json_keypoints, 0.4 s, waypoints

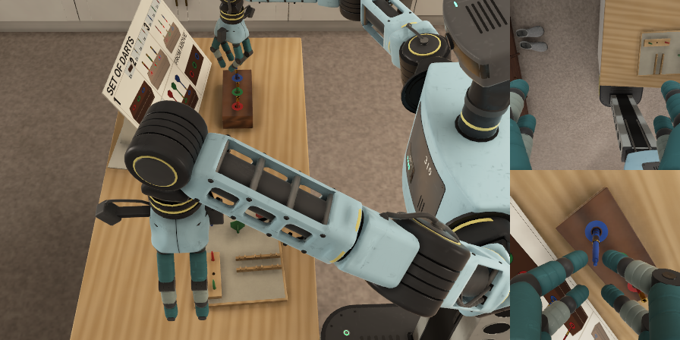R 461 -580 123, 5 6 -100, -81 59 0, 12, tips 18 -14 131, 19 14 131, -19 14 131, -19 -14 131. L 502 267 526, 0 0 -100, 0 -100 0, 112, tips 19 66 131, 19 -66 131, -19 -66 131, -19 66 131. Base. Camera 423 666 1194, -1 -63 -78, -100 3 -1
{"right": {"points": [455.1, -587.2, 242.4, 474.0, -588.9, 122.8, 448.3, -570.2, 122.7], "thumb": [18.4, -13.8, 131.2], "index": [18.6, 14.2, 130.8], "middle": [-18.6, 13.6, 131.4], "ring": [-18.6, -13.9, 131.1]}, "left": {"points": [501.9, 267.0, 645.6, 501.7, 201.2, 525.6, 501.7, 332.9, 525.6], "thumb": [18.6, 66.1, 131.0], "index": [18.6, -66.1, 131.0], "middle": [-18.6, -66.1, 131.0], "ring": [-18.6, 66.1, 131.0]}, "base": [0.0, 0.0, 0.000]}

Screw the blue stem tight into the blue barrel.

{"right": {"points": [446.6, -586.7, 242.5, 457.4, -571.2, 122.9, 428.3, -583.7, 122.9], "thumb": [18.4, -13.7, 131.2], "index": [18.6, 14.3, 130.7], "ring": [-18.6, -13.9, 131.0]}, "left": {"points": [501.9, 267.4, 645.6, 501.6, 201.4, 525.6, 501.6, 333.1, 525.5]}, "base": [-0.1, 0.0, 0.000]}
